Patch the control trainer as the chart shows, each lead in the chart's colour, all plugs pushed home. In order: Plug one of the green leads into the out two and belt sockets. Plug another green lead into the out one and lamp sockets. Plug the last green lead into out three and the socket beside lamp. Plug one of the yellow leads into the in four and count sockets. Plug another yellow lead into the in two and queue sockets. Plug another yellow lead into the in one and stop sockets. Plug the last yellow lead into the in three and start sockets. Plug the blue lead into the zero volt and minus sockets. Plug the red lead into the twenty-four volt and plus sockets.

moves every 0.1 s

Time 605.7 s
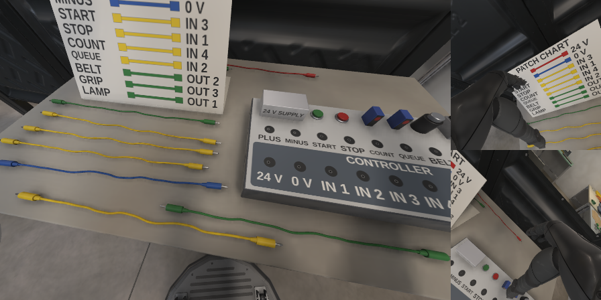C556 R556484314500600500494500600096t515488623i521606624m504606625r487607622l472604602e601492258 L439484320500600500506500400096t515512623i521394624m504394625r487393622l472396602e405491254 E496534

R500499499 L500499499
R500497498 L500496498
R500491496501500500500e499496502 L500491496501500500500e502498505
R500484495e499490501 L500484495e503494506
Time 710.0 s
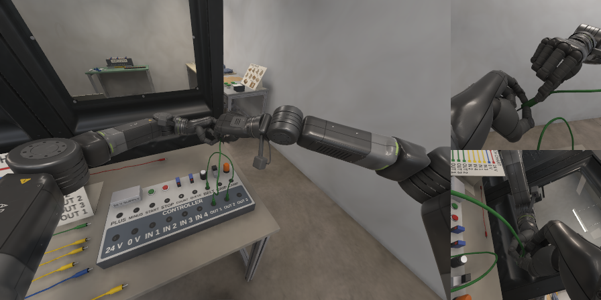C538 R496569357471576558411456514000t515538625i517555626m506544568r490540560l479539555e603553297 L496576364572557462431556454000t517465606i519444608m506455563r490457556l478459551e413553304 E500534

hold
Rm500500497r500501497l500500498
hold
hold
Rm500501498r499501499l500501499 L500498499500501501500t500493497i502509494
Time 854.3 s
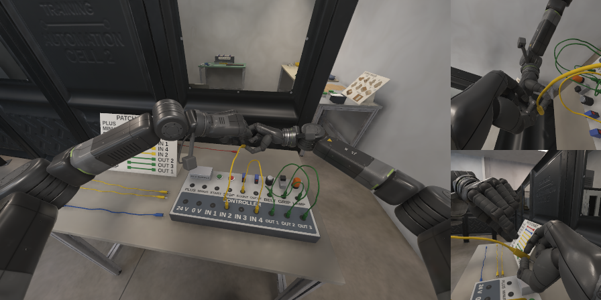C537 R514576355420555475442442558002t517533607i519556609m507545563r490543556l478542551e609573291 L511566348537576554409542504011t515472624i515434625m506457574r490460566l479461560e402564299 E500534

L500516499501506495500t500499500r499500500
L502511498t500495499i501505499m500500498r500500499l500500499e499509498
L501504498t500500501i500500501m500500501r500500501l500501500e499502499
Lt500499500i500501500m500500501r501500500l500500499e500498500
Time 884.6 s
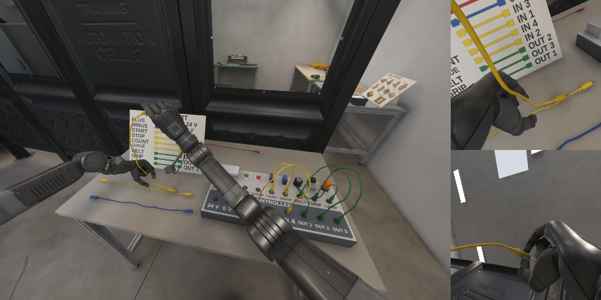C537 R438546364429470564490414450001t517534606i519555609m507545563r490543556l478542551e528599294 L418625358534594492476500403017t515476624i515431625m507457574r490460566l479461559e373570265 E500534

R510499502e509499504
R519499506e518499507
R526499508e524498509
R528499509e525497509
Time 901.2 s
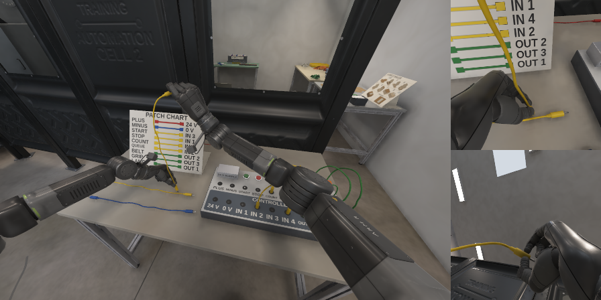C537 R456534378429471564490415449001t518534606i519555608m507545563r490543556l478542551e550577309 L442630360553584488502484401000t515461625i517445627m507455563r490457556l478458551e379575274 E500534

R530465510502496499500 L510454497502503500500
R535465503502495498500 L520456493502507501500
R542468497503495498500 L532461490503511501500
R548478493503494497500 L540471487504514502500
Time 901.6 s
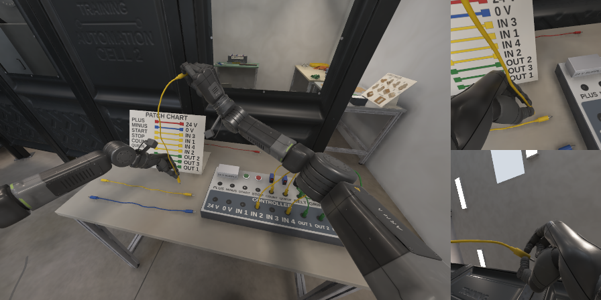C537 R469522379424471558491416446001t518534606i519555608m507545563r490543556l478542551e559568311 L450614358551585485493487401000t515461625i517445627m507455563r490457556l478458551e379569275 E500534

R553486492503493497500 L546481484505516502500
R556489491503493497500e544485494 L548486484505517502500e512497517
R556492489504492498500e541486492 L549489483505517502500
R555492489504492497500 L549490483505517502500
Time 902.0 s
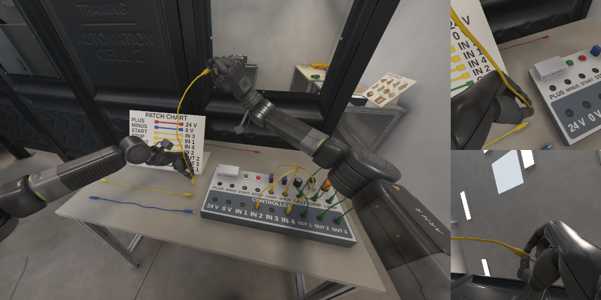C537 R489519376418471549493419442001t518534606i519555608m507545563r490543556l478542551e576563309 L467609352544587480471493404000t515461625i517445627m507455563r490457556l478458551e382568281 E500534

R555493489504492497500t502515492i504485488 L550491482505517502500
R555492489504492497500 L550491483505517502500
R554493489503492497500 L549491483505517502500
R554492489503492497500 L549491483505517502500
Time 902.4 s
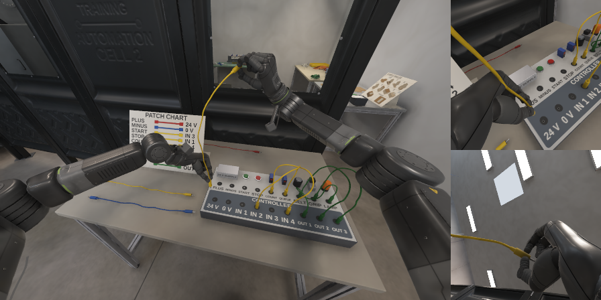C537 R507517372413473540496422438001t518534606i519555608m507545563r490543556l478542551e589559305 L484607347538590477453497412000t515461625i517445627m507455563r490457556l478458551e390568289 E500534

R553493488503493497500 L548491483505517502500e529496524
R553494488503493497500e521489488 L549491483505517502500
R552496487503494498500 L549494483505517502500
R551501487503494498500 L548498483505517502500
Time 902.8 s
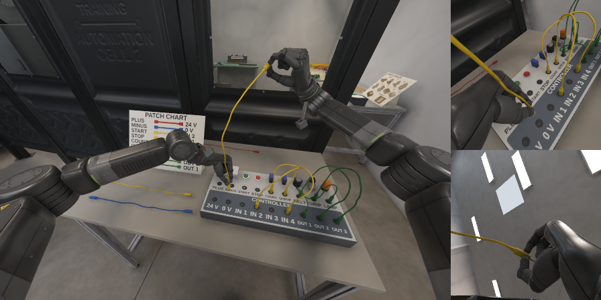C537 R530515367408475531499424434001t518534606i519555608m507545563r490543556l478542551e598555300 L504604340528593475432501427000t515461625i517445627m507455563r490457556l478458551e402567298 E500534

R545517488503495498500 L543511484505515502500
R537530490502496498500 L535522487504512502500
R522539495501497499500 L520530492502507501500
R510537498501497499500 L508528496501503500500
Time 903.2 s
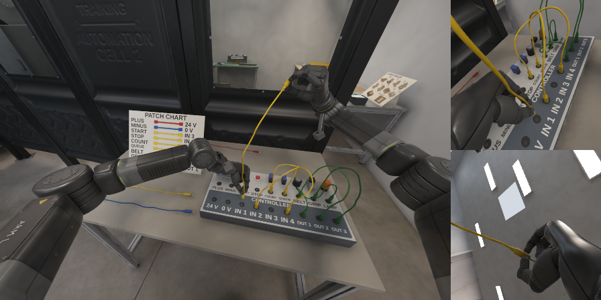C537 R543527365406476526501426433001t518534606i519555608m507545563r490543556l478542551e602559297 L516613336522594475422502438000t515461625i517445627m507455563r490457556l478458551e412571303 E500534

R501525500 L499519498
R498509499501499499500
hold
hold
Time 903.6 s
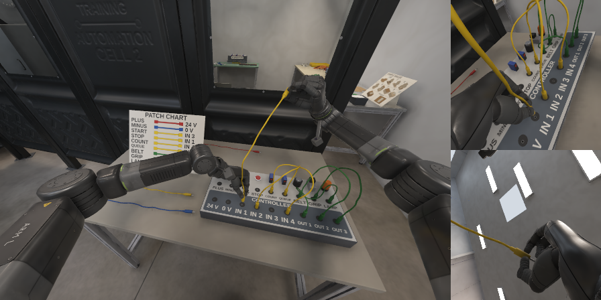C537 R544531365406476524501427432001t518534606i519555608m507545563r490543556l478542551e602562298 L516616336523594476422503438000t515461625i517445627m507455563r490457556l478458551e413574302 E500534

hold
hold
R497499499
R496498499
R496498498 L498499500
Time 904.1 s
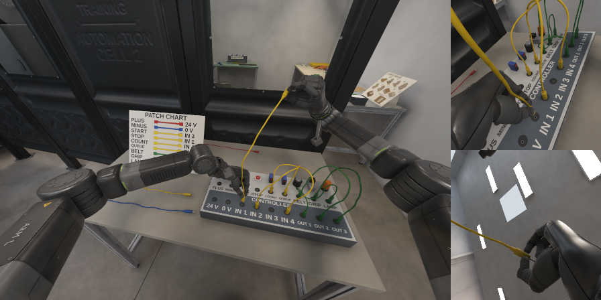C537 R543531365406476524501427432001t518534606i519555608m507545563r490543556l478542551e601562298 L516616336523594476422503438000t515461625i517445627m507455563r490457556l478458551e413574302 E500534

hold
hold
hold
L498501498500500499500
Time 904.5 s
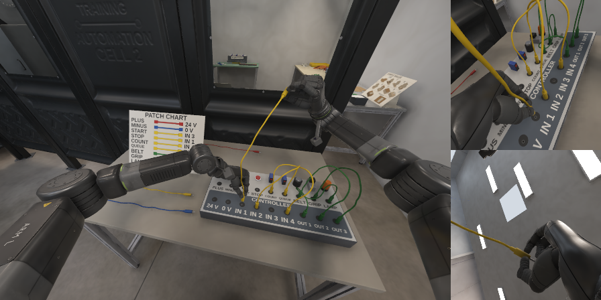C537 R543531365406476524501427432001t518534606i519555608m507545563r490543556l478542551e601562298 L516616336523594476422503438000t515461625i517445627m507455563r490457556l478458551e413574302 E500534

L497503497499500498500
L497505498
L498505499
L499505499
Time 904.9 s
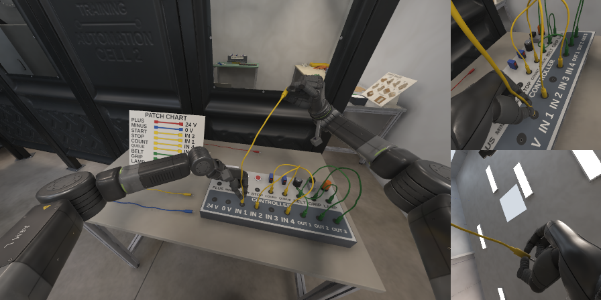C537 R543531365406476524501427432001t518534606i519555608m507545563r490543556l478542551e601562298 L515619335524594475422503438000t515461625i517445627m507455563r490457556l478458551e412575302 E500534

L500505499
L500505499
L499505499
hold
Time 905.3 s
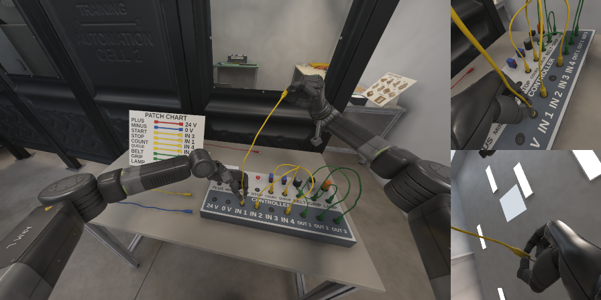C537 R543531365406476524501427432001t518534606i519555608m507545563r490543556l478542551e601562298 L515620336525594475422504438000t515461625i517445627m507455563r490457556l478458551e412577302 E500534

L498503499
hold
L499502499
hold
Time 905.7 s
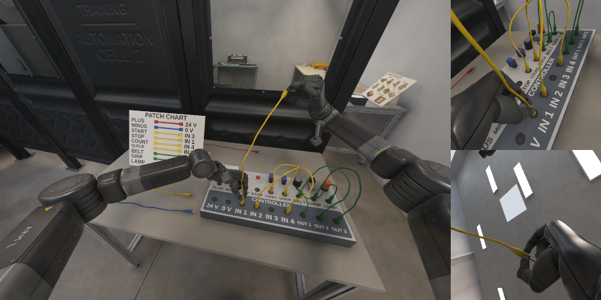C537 R543531365406476524501427432001t518534606i519555608m507545563r490543556l478542551e601562298 L515621336525594475422504438000t515461625i517445627m507455563r490457556l478458551e412577302 E500534

L499503498t502482493i503518493e500498501
L498505498t502481493
L497508498
L498508498
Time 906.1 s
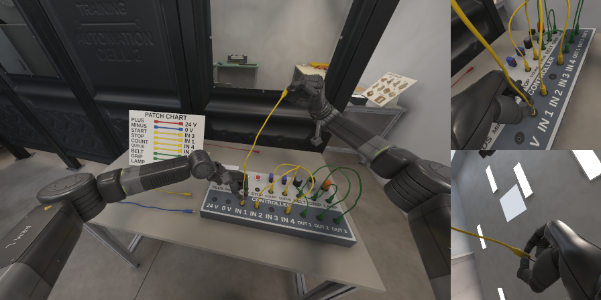C537 R543531365406476524501427432001t518534606i519555608m507545563r490543556l478542551e601562298 L515621335525594475422504437000t515459625i522445627m507455563r490457556l478458551e412576301 E500534

L498510498
L498512498t503488496i497514495
L499513499t502492498i496510497m500501502r500500501l500500501
L499514499m500501503r500501503l501501502
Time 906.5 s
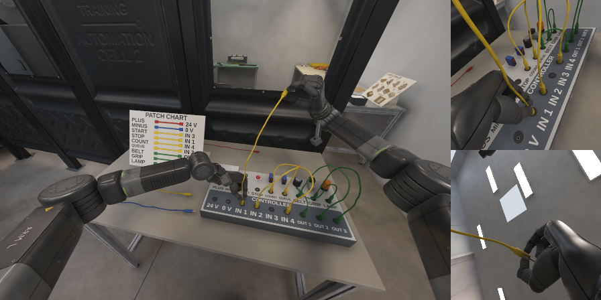C537 R543531365406476524501427432001t518534606i519555608m507545563r490543556l478542551e601562299 L515623336525594475422504438000t513459625i518445627m507455563r490458556l478458552e412577302 E500534

L499513499
Lt503488496i500512495m500500502
Lt504487496i501514495
Lt504486495i502515494
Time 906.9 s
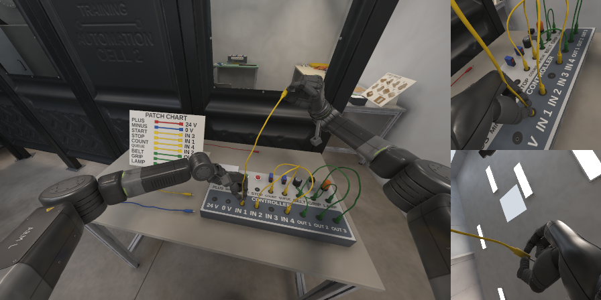C537 R543531365406476524501427432001t518534606i519555608m507545563r490543556l478542551e601562299 L515623336525594475422505438000t512459625i517445626m507456566r490459559l479459553e412578302 E500534

Lt504485495i502516494m500500499r500499499l500500499
L497511500499500501500t504484494i502517493r500499498l500499499
Lm500500498
L498505500499502501500t504491497i502511496m500500501r500500501l500500501
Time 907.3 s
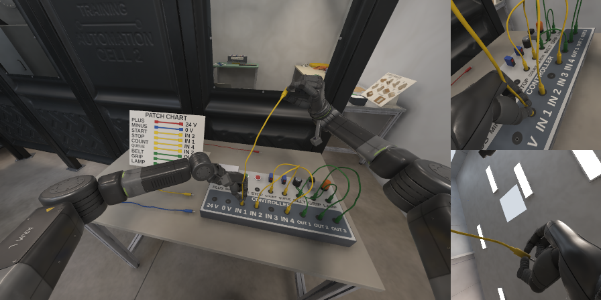C537 R543531365406476524501427432001t518534606i519555608m507545563r490543556l478542551e601562299 L515623336525593475422505438000t511459624i516446626m507456565r490458557l479459552e412578302 E500534

L499500500500503501500t504503500i500498499m500501506
L500499500500504501500t504512500i499489500m500501508r500502507l500501504
R498500500499499499500 L498497500500504501500t504513500i499488499m500501507r500501504l500501503
R496503498494498497500e504495496 L492487505500500500500t502513500i499489499
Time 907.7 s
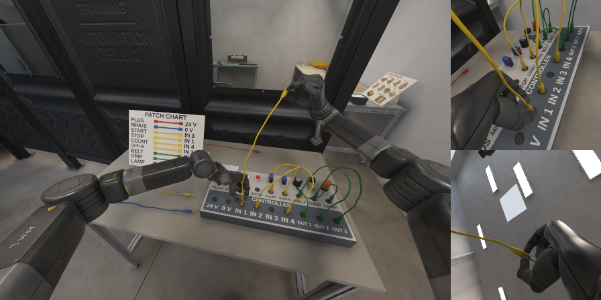C538 R543531365406477524501426433001t518534606i519555608m507545563r490543556l478542551e601562298 L515623335523594473419503442008t515470624i516436625m507457573r490459563l478460556e413577301 E500534

R493508498488498494500e508496495 L483476511500495500500t500506500i499496500m499500502r500500502l500500502
R492512498483497491500 L471470519t500501500r500501503
R491515500480497490500 L463470522i500501500
R490516501479497489500 L458468525502500499500l500500501
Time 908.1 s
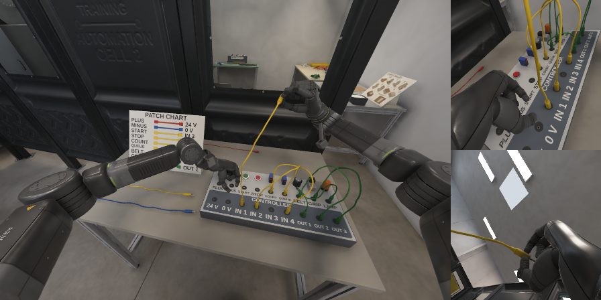C537 R540536365403491523495415448001t518534606i519555608m507545563r490543556l478542551e605561296 L506614342524594474422503438013t515473624i515433626m506457574r490460565l478460558e407573300 E500534

R490516501478497489500 L460465524505502499500
R489516499478496489500 L470458519512505498500e483483493
R490517499479496490500 L483451513518508497500l501501502
R490518498479496490500 L497448507523510496500
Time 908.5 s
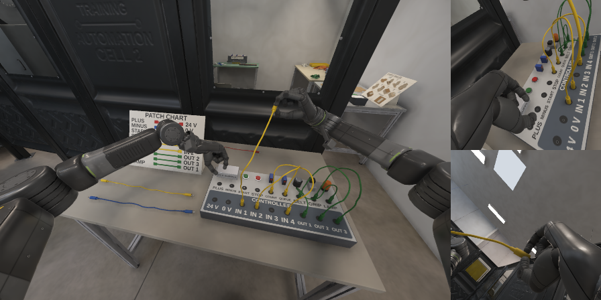C537 R536545365402513517483404477001t518534606i519555608m507545563r490543556l478542551e608559293 L494596351526596489418516445012t516473624i515434625m506457574r490460566l478460559e401567297 E500534

R490519498479497489500 L507449502526511496500l501501501
R490518497479497489500 L513451500527511496500
R489519497479497489500 L516450499527511496500e501489502
R489520496479496489500 L517452499526511496500e503489503
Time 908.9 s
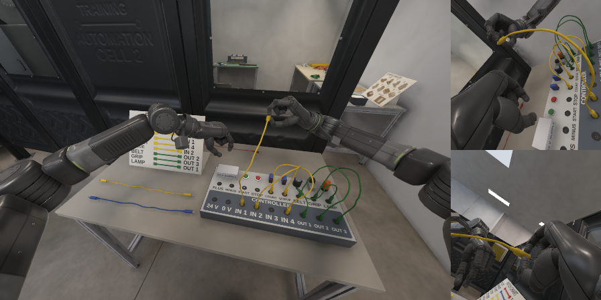C537 R532554364405531506469405504001t518534606i519555608m507545563r490543556l478542551e610556292 L499577352531593519412536468012t516473624i515434625m506457574r490460566l479461560e399563297 E500534

R488520496479497489500 L518452498526511495500e505490504
R488521495479497489500 L520454498526511495500e507493505
R488522495479497490500e496488503 L522458498526511495500
R488522494480496490500e494489504 L527475496524510496500
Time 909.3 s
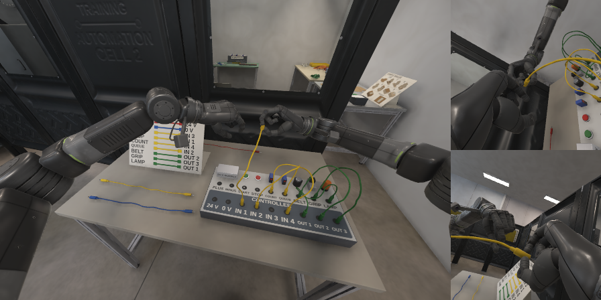C537 R528563362410544491456415528001t518534606i519555608m507545563r490543556l478542551e609552292 L508560353541580544412547495012t516473624i515434625m506457574r490460566l479461560e402559299 E500534

R487523494479496489500 L531493494521509496500
R487523493479496489500 L528512494513505498500
R488524493479497489500 L520520494
R489520494483497491500 L510515496
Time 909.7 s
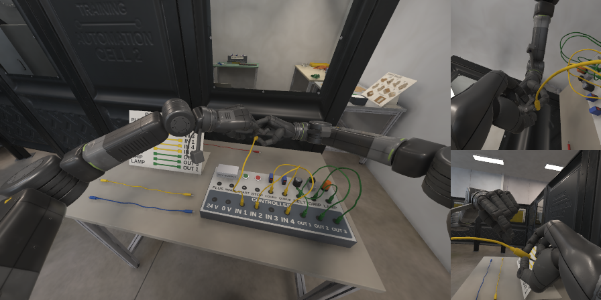C537 R524572359418551473443433547001t518534606i519555608m507545563r490543556l478542551e606549294 L518563352545571554413549508012t515473624i515434625m506457574r490460566l479461560e406563301 E500534

R491516494486498492500 L503506497500500499500
R494509496492499495500
hold
hold
hold
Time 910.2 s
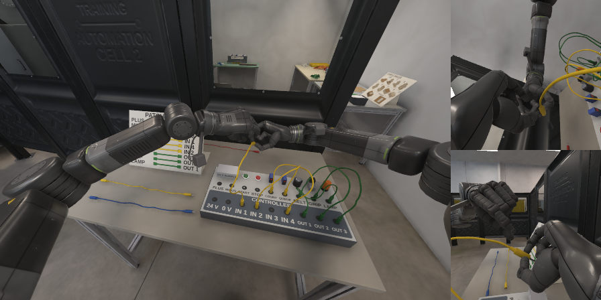C537 R522576358421552467439441553001t518534606i519555608m507545563r490543556l478542551e605548295 L518564352546571554413549508012t515473624i515434625m506457574r490460566l479461560e407564301 E500534

hold
hold
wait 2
L502506500500499502500t500499500i500499500
L506512501500497503500t500495499i500504499m500500499l500500499
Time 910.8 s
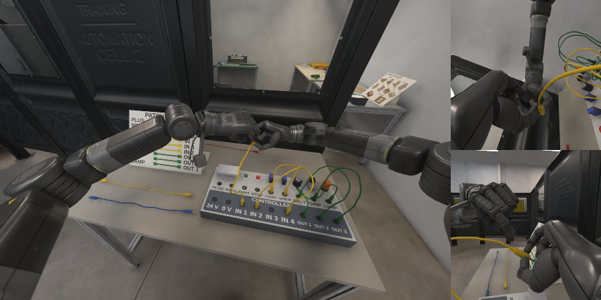C537 R522576358421553467439441552001t518534606i519555608m507545563r490543556l478542551e605548295 L519566352544572554413548507012t516472624i516434625m506457574r490460566l479461559e407564301 E500534

L508515500500497503500t500498500i500501500m500499500l500500501
L507513498t500498500i500501500l500499500
L504508497500499501500t500494499i500505499m500500499r500499499l500500499
Lt499501500i499499500m500500501r500500501l500500499
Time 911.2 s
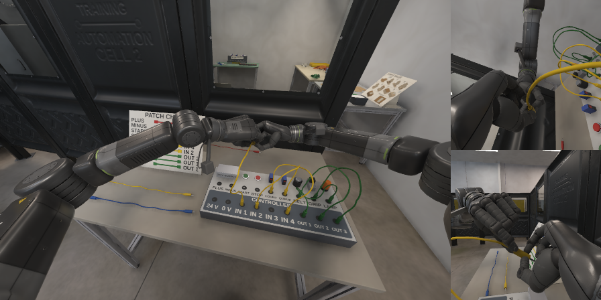C537 R522576358421552467439441552001t518534606i519555608m507545563r490543556l478542551e605548295 L521570352541573555411546505006t516467624i516437624m506456573r490460565l479461559e409566302 E500534

Lt500496499i500504499m501500500r500499500
Lt500503501i500498501m500500501r500500501l500500501
Lt500498500i500501500
L499499498t500501501i500499501
Lt500496500i500503500
Rt501515492
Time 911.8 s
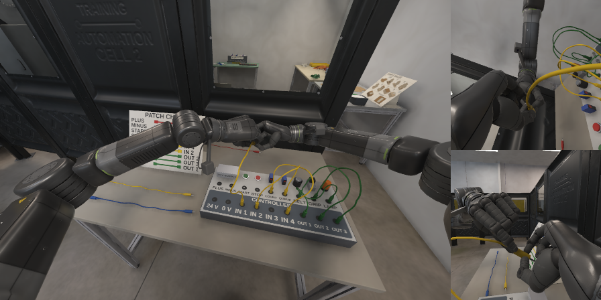C537 R522576358421552467439441552001t518534606i519555608m507545563r490543556l478542551e605548295 L521570352541573555411546505004t515466624i516437625m506457574r490460566l479461560e409566302 E500534

Lt500495500i500504500
Lt500496500i500504500
Lt499496500
L500498498t499501500i500504500
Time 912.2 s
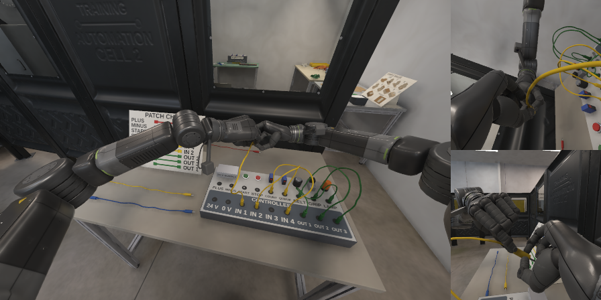C537 R522576358421552467439441552001t517534606i519555608m507545563r490543556l478542551e605548295 L521570352541573555411546505000t515463625i516442625m506457574r490460566l479461560e409566302 E500534

Li501504500
R499499498 Li500504500
L499499499i500505500
Lt500499500i500503500
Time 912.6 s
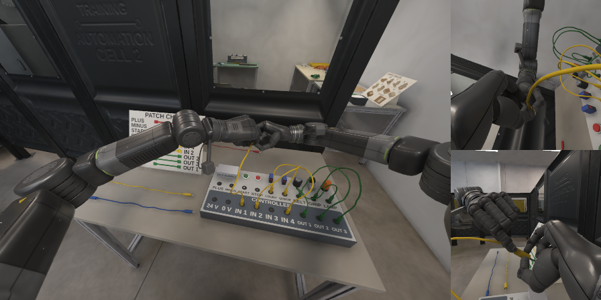C537 R522576358421552467439441552001t517534606i519555608m507545563r490543556l478542551e605548295 L521570351541573555411546505000t515465625i516445626m506457574r490460566l479461560e409566302 E500534

Lt501494498i501504498r500500499l500500499
Lt501489497i501507496m500500497r500500497l500500497
Lt501486496i502512495l501500497
Lt501487496m500500497r500500497
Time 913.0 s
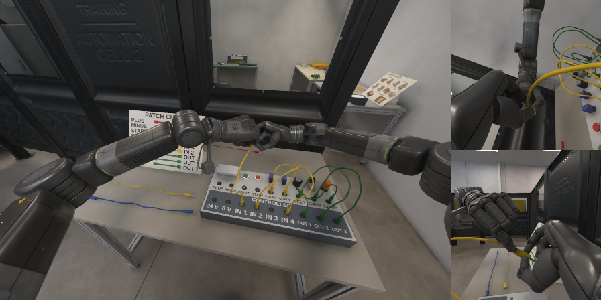C537 R522576358421552467439441552001t517534606i519555608m507545563r490543556l478542551e605548295 L521570352541573555411546505000t515462624i516445625m506457571r490460563l479461557e409566302 E500534

Li502512496m500500497r500500497l501499498
Lm500500497l501500498
Lm500500497r500500497l500500498
Lm500500497r500500497l500500498
hold
Lm500500497r499499497l500499498
L500499498
Lm500500497l500499498
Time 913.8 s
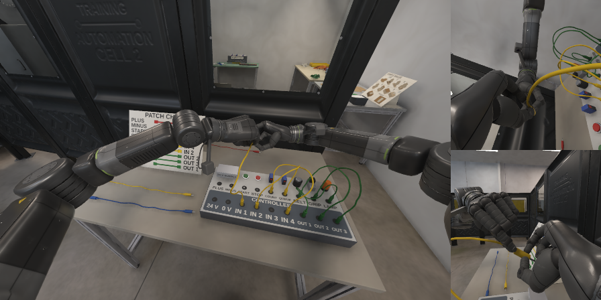C537 R522576358421552467439441552001t517534606i519555608m507545563r490543556l478542551e605548295 L521570352541573555411546505000t515462624i516446625m506456565r490459558l479459553e409566302 E500534

hold
Lm500499498r500499499l500499499
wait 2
R499498499500500502500t501508496i502492495 Lr500498499
R500498499501501503500t501500500i500499500
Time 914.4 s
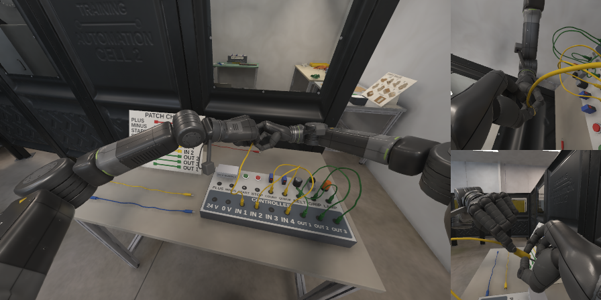C537 R522576358421552467439440552001t517534606i519555608m507545563r490543556l478542551e605548295 L521570351541573555411546505000t515462624i516446625m506455563r490458556l478458551e409566302 E500534

R500499499501502504500t500499500i500501500
R502498500502503503500t500498500i499502500 L499499499
R511495505502502499500t500497500i500502500
R521491511504501494500t500497500i500503500 L499500499498500500500
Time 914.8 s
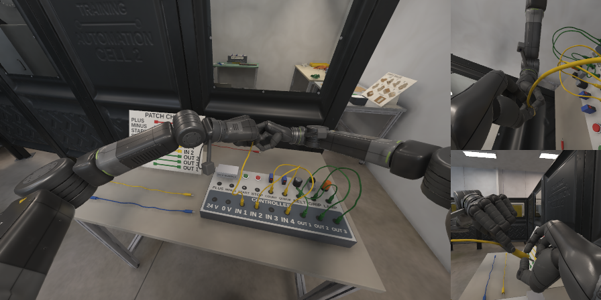C537 R524575359418550471443437553004t517532607i518557608m507545563r490543556l478542551e606549294 L521570351541573555411546505000t515462624i516446625m506455563r490457556l478458551e409566302 E500534

R528493514510506492500t500493501i499509500m500499504r500499502l501498502 L502506500492498501500
R527498513517511493500t500496500i499508499m500498507r500498506l500499503 L506514501485495503500
R523501510521515494500m500498507r500499505l501498505 L511521502478493505500t501490497i502510497
R518499508522517494500t500501499m500499507r500499503l500499503 L513524503474491506500t501493498i501506498
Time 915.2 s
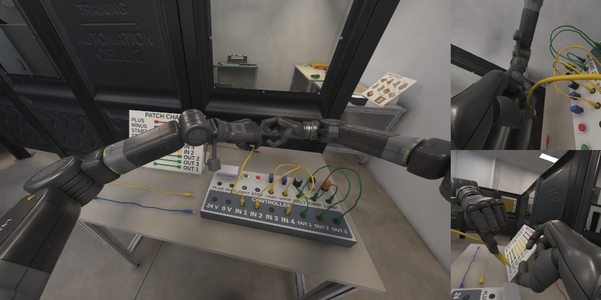C537 R533575365421560487442434549012t517527607i518565608m507544568r490541560l478541553e612547290 L523575352537581546410544495000t515462624i516446625m506455563r490457556l478458551e414565304 E500534

R514494507522518495500r500500502e523500476 L513526504472491506500t501494498i501505498m500500501r500501501l501501501e527495510
R514489507521518495500m499501504r500500502l500500502 L512528505472491506500m500501502r500501502l501501502
R514481508520519496500r500500503l500500503 L511528505472491506500m500501503r500501503
R515475509520521498500l500500502 L511529504472490506500i501507498
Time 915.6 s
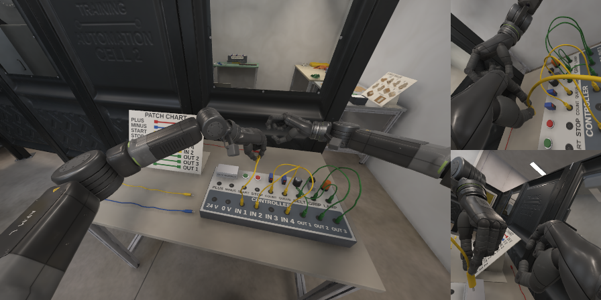C537 R539572369426564523448425541012t517528606i518566608m506543574r490541563l478540557e620548280 L527586353526595516409530470000t515463624i516445625m506456564r490458557l479459552e425564308 E500534

R516470509518522499500r500500502l500500502 L512532504472490506500t501493498i501508498
R518466508515524501500l501500501 L512536505473491506500r500500499
R519463508511524503500r500499501 L510541504477492505500m500499499
R519465506507524504500l501499501 L507546503482494504500t501491497i501509496l500500499
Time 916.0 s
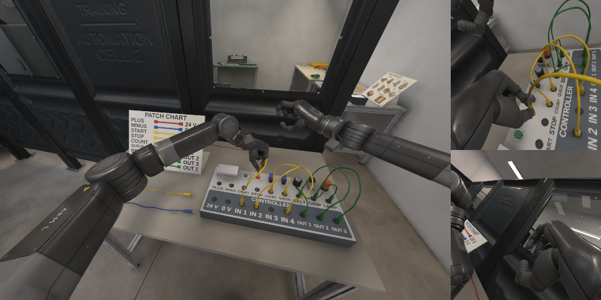C537 R547560375439555557460416538012t517528606i518566608m506544574r490541565l478540559e626554272 L532599353519597482413508452000t515463624i516445626m506456566r490458558l479459553e438568310 E500534

R518469504501524505500 L503544501489496502500t501490497i501510496m500499498r500499498l500499499e517518498
R518475501495525506500 L501537500m500500498l500499498e509515497
R516484498488523506500 L499522499t502489497
R512493493483519505500 L499508499
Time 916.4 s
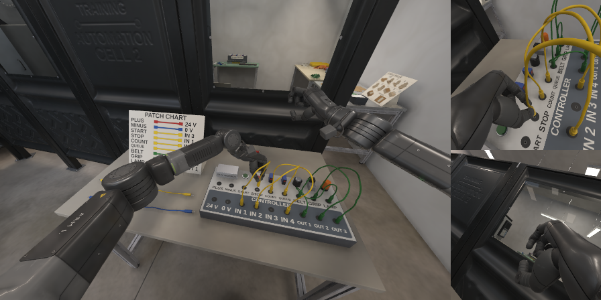C537 R556550377459554573482416551012t517528606i518566608m506544574r490540566l479539560e627562269 L534616354517594470415499447000t515462624i516446625m506455564r490457556l478458551e442574309 E500534

R507504488480514502500 Lm500500499
R504513484478511500500 Lt501490497
R502515484479508498500
R501514485483505498500 Lt501492497i501509497
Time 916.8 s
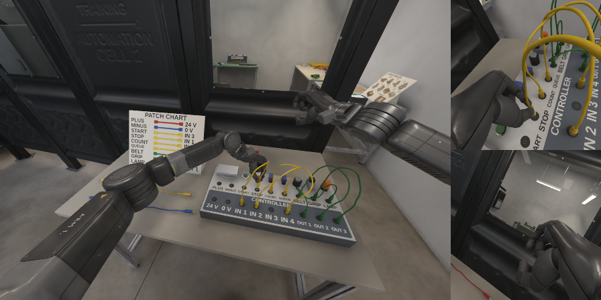C537 R559554372469572562493433574012t517528606i518566608m506544574r490540566l479539560e628557269 L533616354517594471415499447000t514462624i516445626m506455563r490457556l478458551e442574309 E500534

R500508490490502498500
hold
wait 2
R498498499
R498498499500500500500
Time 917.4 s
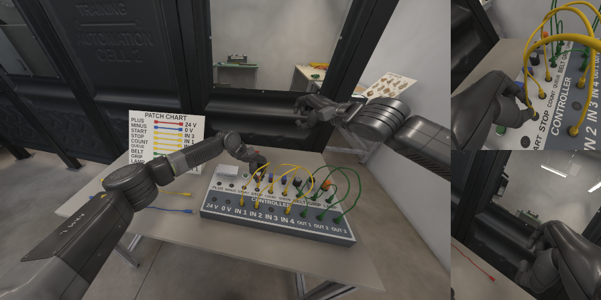C537 R559557369471578556494441580012t517528606i518566608m506544574r490540566l479539560e628555268 L534616354517594471415499447000t514463624i516446626m506455563r490457556l478458551e442574309 E500534

R498498499
R498498499
R498498499
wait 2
L498501499500500497500
L497504500501500494500
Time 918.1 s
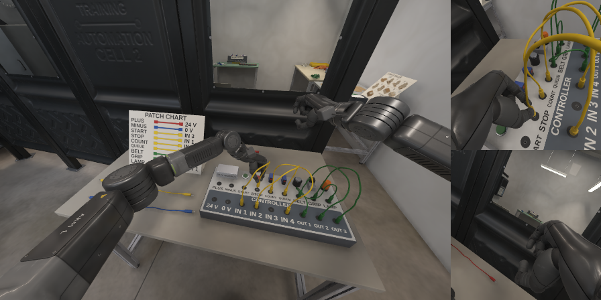C537 R559557369471578556494441580012t517528606i518566608m506544574r490540566l479539560e628555269 L534617354518594471415500447000t514463624i516446626m506455563r490457556l478458551e442575309 E500534

L496506500501500494500
L497505499
L499504499
L500504499
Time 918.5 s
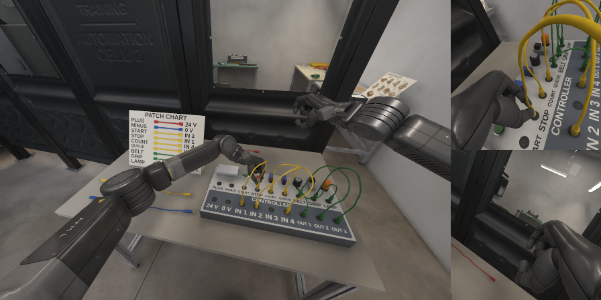C537 R559557369471578555494441580012t517528606i518566608m506544574r490540566l479539560e628555269 L533619354523593472415505447000t514463624i516446626m506455563r490457556l478458551e440578308 E500534

L500505499
L499505499
L498504499
Lt501490497i502510496
